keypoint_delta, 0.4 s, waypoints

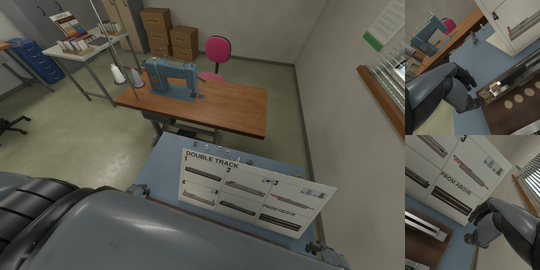R 370 615 -74, 0 100 0, 37 0 93, 29, tips 17 24 123, 26 69 125, 6 70 124, -13 40 66. L -280 693 130, 0 100 0, -30 0 -95, 29, tips 16 -24 124, 26 -69 125, 6 -69 124, -13 -40 67. Base. Camera 744, 0 81 59, 100 0 0

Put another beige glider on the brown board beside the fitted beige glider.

R500500500499500496502500504t500500500i500500500m500500500r500500500 L536503490498501497501501505t500500500i500500500m500500500r500500500 B500500500
